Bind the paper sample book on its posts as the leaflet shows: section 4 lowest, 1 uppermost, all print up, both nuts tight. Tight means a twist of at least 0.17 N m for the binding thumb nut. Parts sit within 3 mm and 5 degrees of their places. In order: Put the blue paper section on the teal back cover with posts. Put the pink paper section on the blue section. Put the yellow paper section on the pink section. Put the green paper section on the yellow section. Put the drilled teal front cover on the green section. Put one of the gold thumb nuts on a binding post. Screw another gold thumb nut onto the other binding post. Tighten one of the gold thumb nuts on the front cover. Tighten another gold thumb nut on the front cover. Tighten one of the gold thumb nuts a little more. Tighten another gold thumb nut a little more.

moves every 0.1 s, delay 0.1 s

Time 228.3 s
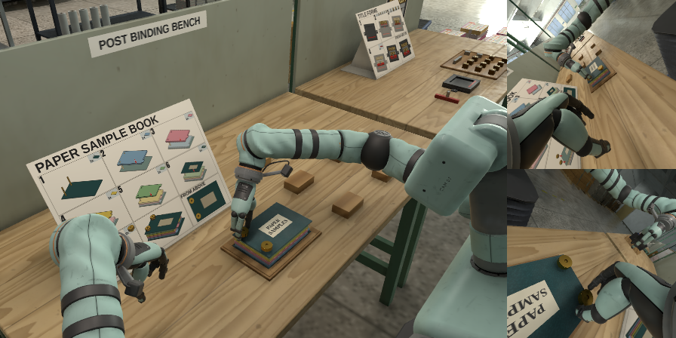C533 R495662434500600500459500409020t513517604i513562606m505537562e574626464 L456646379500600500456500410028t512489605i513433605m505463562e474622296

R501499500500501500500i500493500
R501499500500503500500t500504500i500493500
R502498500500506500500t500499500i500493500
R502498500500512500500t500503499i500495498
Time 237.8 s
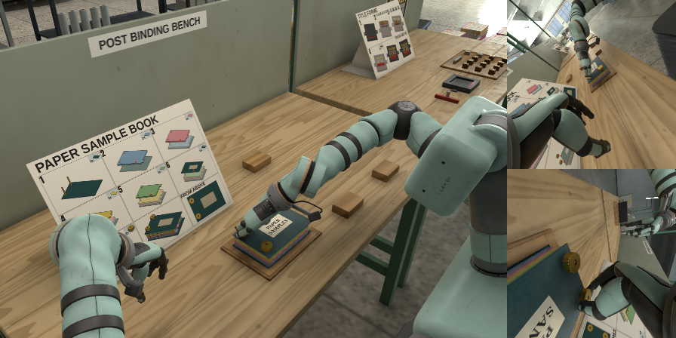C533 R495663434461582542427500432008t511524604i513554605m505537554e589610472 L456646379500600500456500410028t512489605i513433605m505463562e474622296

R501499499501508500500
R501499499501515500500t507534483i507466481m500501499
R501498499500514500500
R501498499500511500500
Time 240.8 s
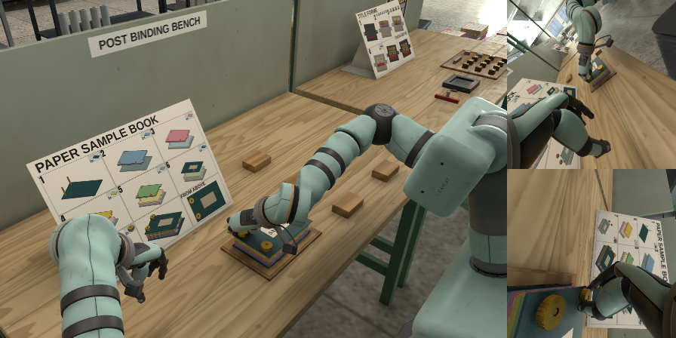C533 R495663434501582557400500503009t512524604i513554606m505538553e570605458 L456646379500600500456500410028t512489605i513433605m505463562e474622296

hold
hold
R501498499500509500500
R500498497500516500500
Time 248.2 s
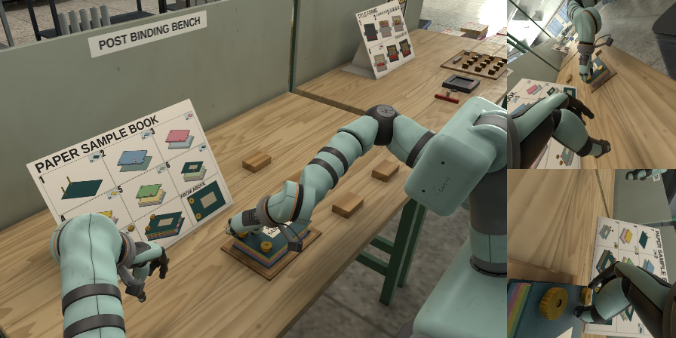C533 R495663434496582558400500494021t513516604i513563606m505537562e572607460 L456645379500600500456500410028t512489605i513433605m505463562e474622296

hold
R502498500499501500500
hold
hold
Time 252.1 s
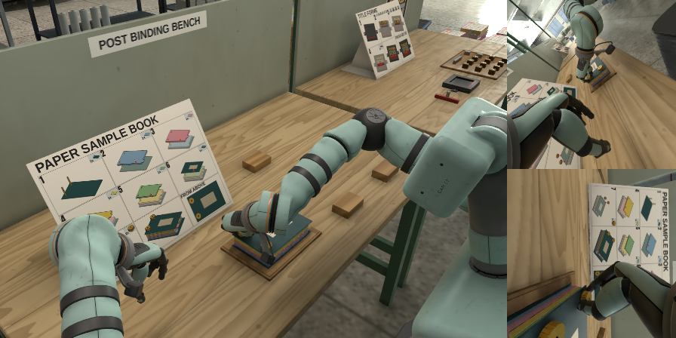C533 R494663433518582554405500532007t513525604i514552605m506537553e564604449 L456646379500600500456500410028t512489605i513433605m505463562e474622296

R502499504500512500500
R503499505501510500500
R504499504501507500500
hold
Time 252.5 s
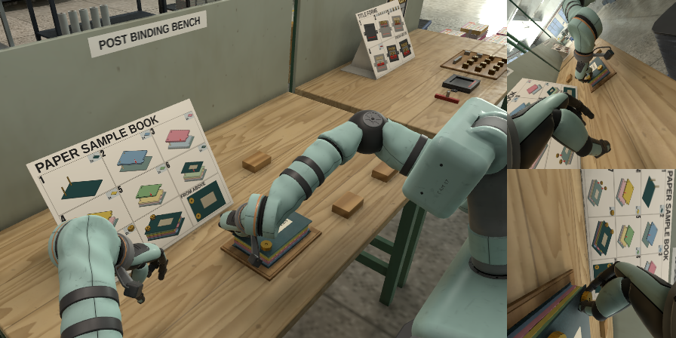C533 R493663433526582551411500546007t511524604i514551605m506537553e561603445 L456646379500600500456500410028t512489605i513433605m505463562e474622296

R504499504500501500500t508533483i506469483m500501499
hold
R502498501500500500500
hold
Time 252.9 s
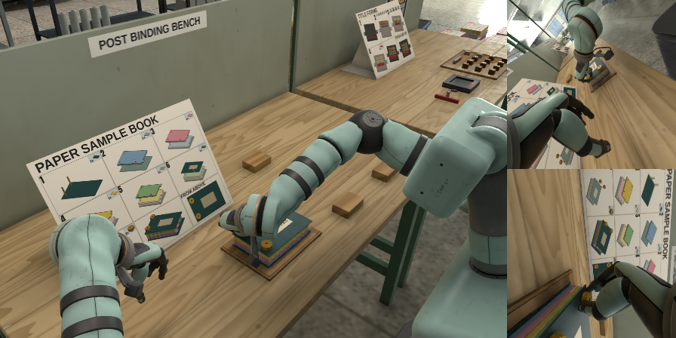C533 R493662433526582551411499546008t511524604i514551605m506538553e560603444 L456646379500600500456500410028t512489605i513433605m505463562e474622297

R503499501
Rt502528485i506471484
Rt502525488i505475487
Rt501511496i502489496
Rt500499500i500501500
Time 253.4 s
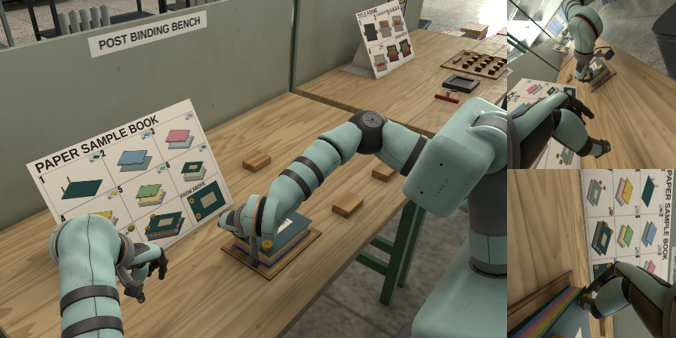C533 R493662433526582551411499546003t517528603i514549605m506538552e560603444 L456646379500600500456500410028t512489605i513433605m505463562e474622297

hold
Rt499498500i499501500
Rt499498500i500501500
Rt498495500i499503500
Rt496488501i499511500m500499504
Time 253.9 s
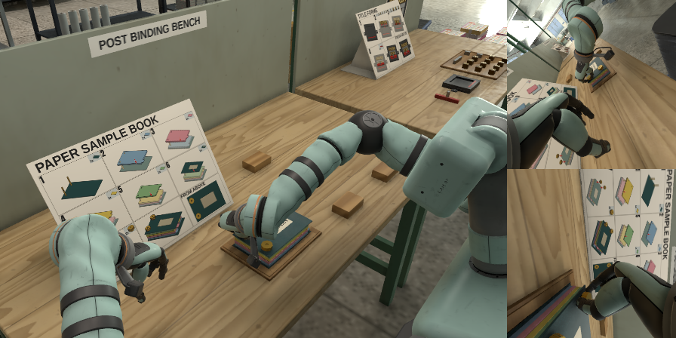C533 R493662433526582551411499546007t517526603i514553605m506538552e560603444 L456646379500600500456500410028t512489605i513433605m505463562e474622296

Rt495487501i499512500m500499505
Rt496491501i500508500m500500505
Rt498498500i500502500m500500505
Ri500499500m500500505
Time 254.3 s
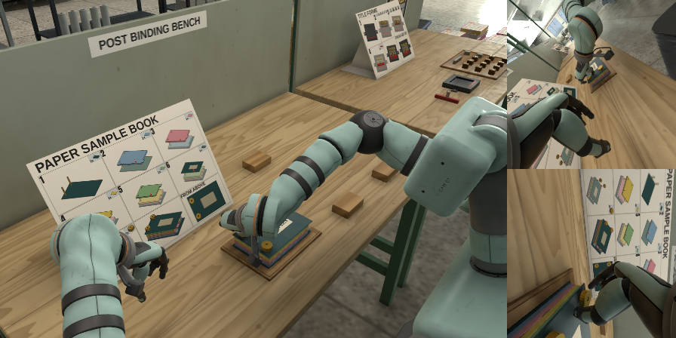C533 R494662434526582551411499546025t513513604i513565605m506537557e560603444 L456645379500600500456500410028t512489605i513433605m505463562e474622296

Rt500502500
hold
hold
R503491501500495500500
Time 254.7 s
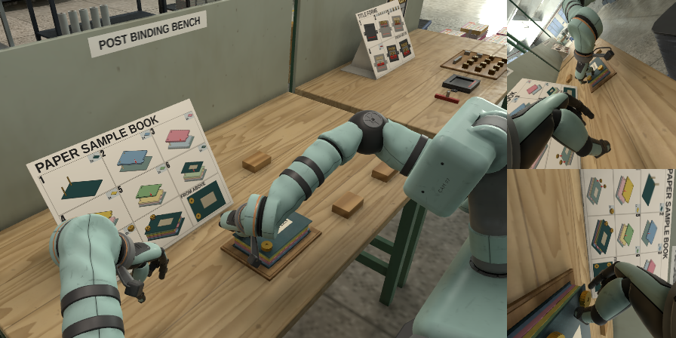C533 R494663433526582551411500546023t513515604i513564605m506537562e560603444 L456646379500600500456500410028t512489605i513433605m505463562e474622296

R505484500500488500500
R513484494500479500500
R522488486500472500500
R528493481500468500500
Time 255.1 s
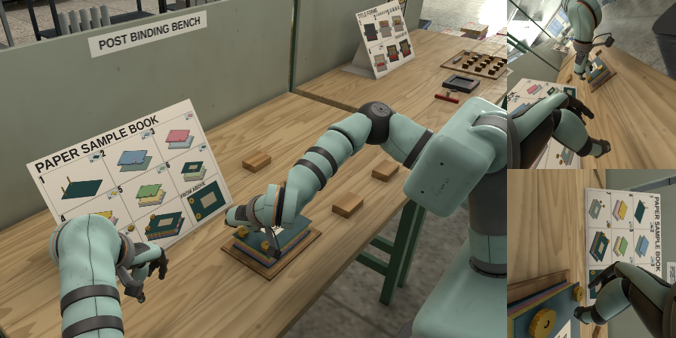C533 R497657431513582556403500523023t513515604i513564605m506537562e565600450 L456646379500600500456500410028t512489605i513433605m505463562e474622296

R530497479500467500500
R525504482500471499500
R518511489500477499500
R510513495499485499500
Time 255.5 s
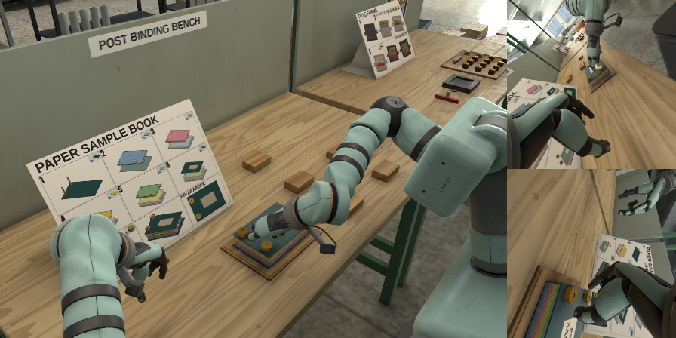C533 R507658423487581557403500478023t513515604i513564605m506537562e576603462 L456645379500600500456500410028t512489605i513433605m505463562e474622296

R504512499499492500500
R501507500500501500500
R501501500500508500500
R501498499500508500500
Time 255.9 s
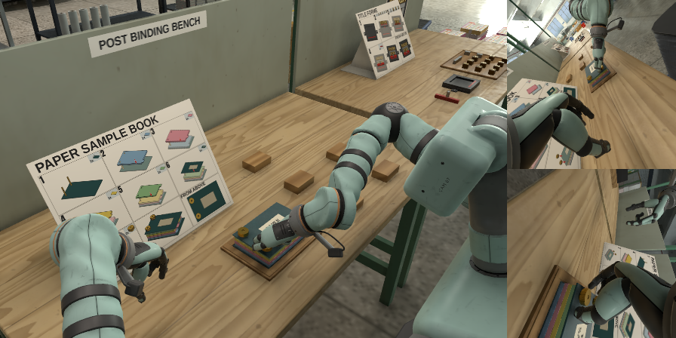C533 R508663423483582555404500471023t513515604i513564605m506537562e579608466 L456646379500600500456500410028t512489605i513433605m505463562e474622296

hold
R501499500
hold
hold
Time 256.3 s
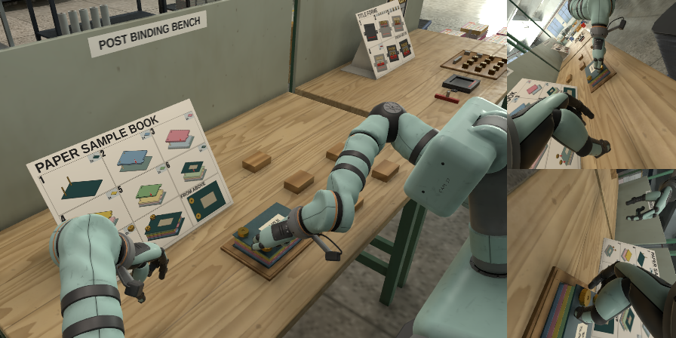C533 R508663422486582556403500476023t513515604i513564605m506537562e577607464 L456646379500600500456500410028t512489605i513433605m505463562e474622296

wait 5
R501499500t500504500i500496500
Ri500495500
Rt500504500i500495500
Rt500504500i500495500
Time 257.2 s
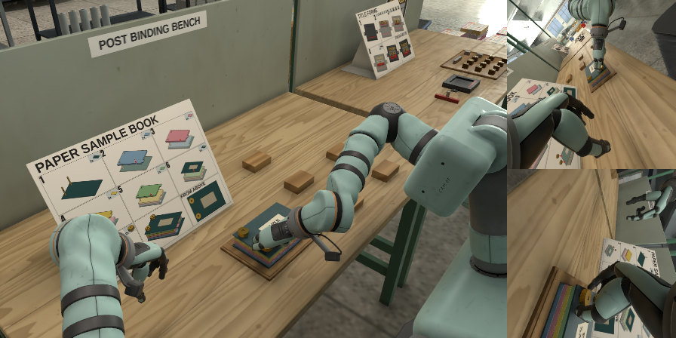C533 R508663423486582556403500476018t513518604i513560605m506537562e576607464 L456646379500600500456500410028t512489605i513433605m505463562e474622296

Rt500504500i500495500
Rt500504500i500495500
Rt500504500i500495500
Rt500502499i500497499
Rt501515495i502484494m500500499
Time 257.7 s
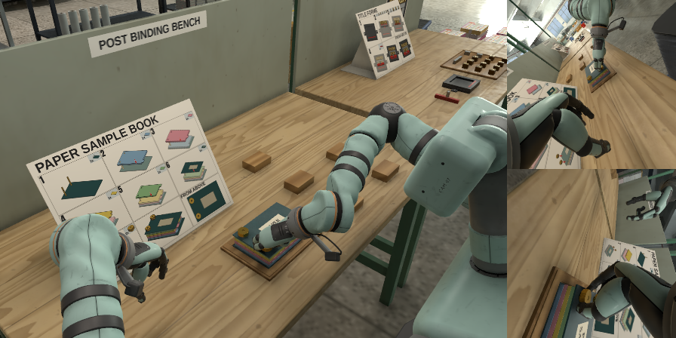C533 R508663423486582556403500476010t513523604i513554605m506537562e576607464 L456646379500600500456500410028t512489605i513433605m505463562e474622296

Rt503528489i505473487m500500497
Rt504533485i507468483
Rm500500497
Rt504533485m500500497
hold
R501498500500502500500m500500497
R501498500500506500500
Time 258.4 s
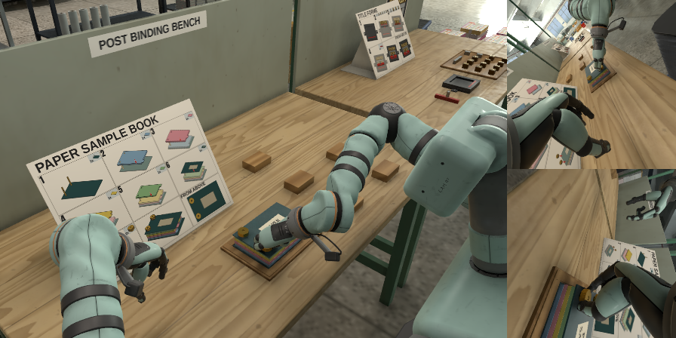C533 R508663423486582556403500476009t513524604i513553605m506537557e576607464 L456646379500600500456500410028t512489605i513433605m505463562e474622296

R501498499500509500500
R501498500500510501500t504533484m500500498
R501498500500508501500
R501498500500504500500
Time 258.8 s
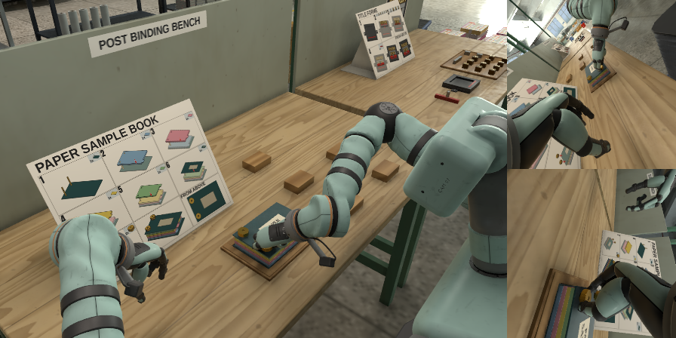C533 R508663422493582557401500489009t511524604i513553605m506537554e573606461 L456646379500600500456500410028t512489605i513433605m505463562e474622296

hold
hold
R501498500500506500500
R501498500500512500500
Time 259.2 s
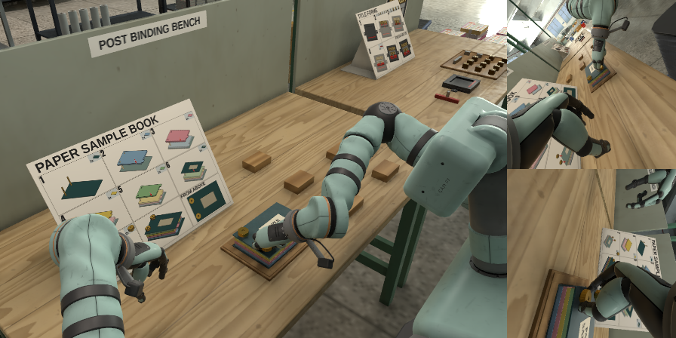C533 R508663422495582557400500492009t511524604i513553605m506537554e573605460 L456646379500600500456500410028t512489605i513433605m505463562e474622296

R501498501500512500500
R501497501500510500500t508533484m500501499
hold
R502498500500502500500
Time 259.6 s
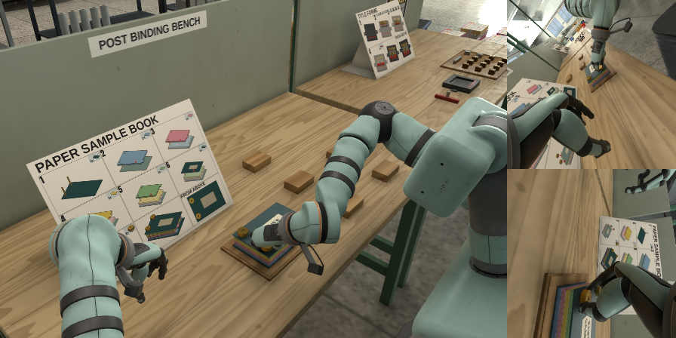C533 R508663423504582557400500508009t509523604i513552605m506538553e569603455 L456646379500600500456500410028t512489605i513433605m505463562e474622296

hold
Rt509534484
R502498500501502500500
R502498501500506500500
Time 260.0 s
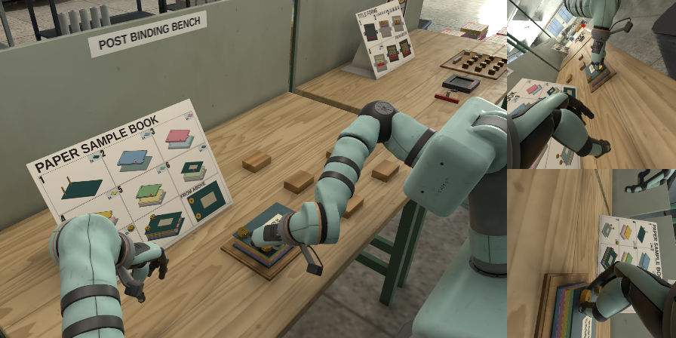C533 R508663422504582557400499509009t510523604i513552605m506538553e569602455 L456646379500600500456500410028t512489605i513433605m505463562e474622296

R501498501500511499500
R501498501500512499500
R501498501500510500500t510534483i506470484
R502498500500506500500
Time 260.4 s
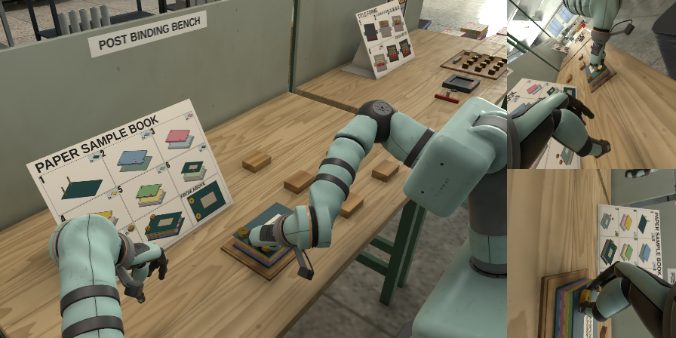C533 R507663423513582556403500522009t510523604i513552605m506538553e566600451 L456646379500600500456500410028t512489605i513433605m505463562e474622296

hold
hold
hold
R502498501500507500500
R501498501500512500500
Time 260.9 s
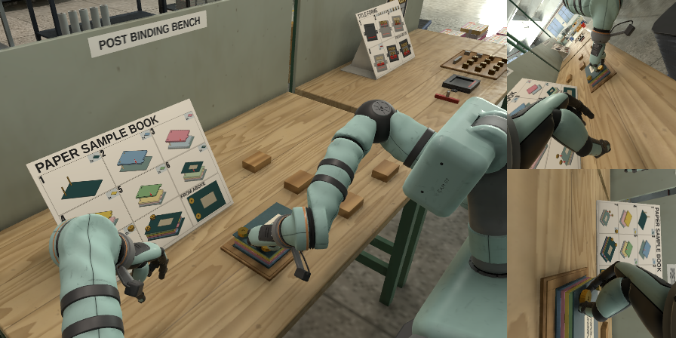C533 R507663423514582556403500525009t510523604i514552605m506538553e565599449 L456646379500600500456500410028t512489605i513433605m505463562e474622296

R501498500500512500500
R502498501500510500500
R502498501500506500500t511534483
R502498500
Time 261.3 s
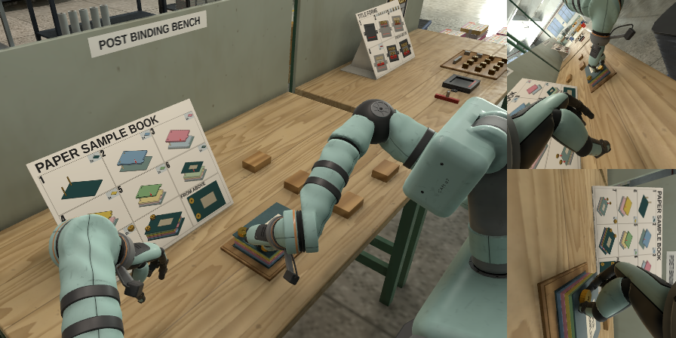C533 R507663423522582553408499540009t510523604i514552605m506538553e563597444 L456646379500600500456500410028t512489605i513433605m505463562e474622296

hold
hold
R502498500500507499500
R501498501500513499500
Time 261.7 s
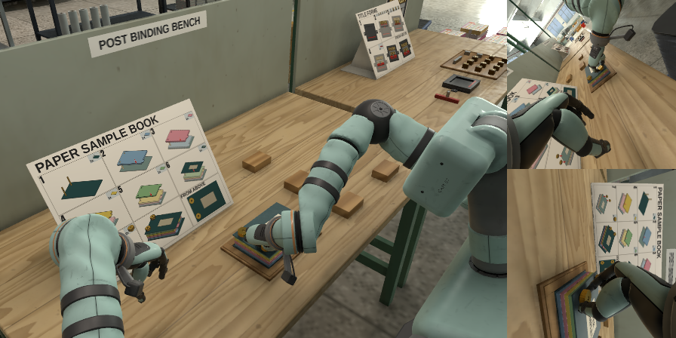C533 R507663423524582552410499543009t510523604i514552605m506538553e563597444 L456646379500600500456500410028t512489605i513433605m505463562e474622296

R501498500500513500500t512535482i506471485
R502498500500510500500
R502498500500506500500
hold
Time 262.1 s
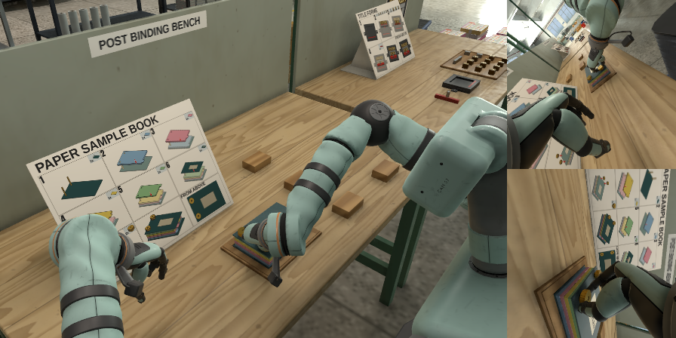C533 R507663423532582548417500556010t511523604i513552604m506538553e560595439 L456646379500600500456500410028t512489605i513433605m505463562e474622296

hold
R502498500500507500500
R502498501500512500500
R502498501500513500500t513535482i506472486
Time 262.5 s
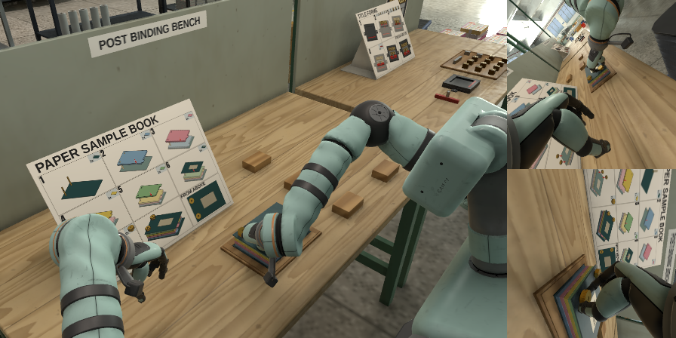C533 R507663423535582545421499562010t510523604i513552604m506538553e560594437 L456646379500600500456500410028t512489605i513433605m505463562e474622296

R502498500500511500500
hold
hold
R502498501500508500500
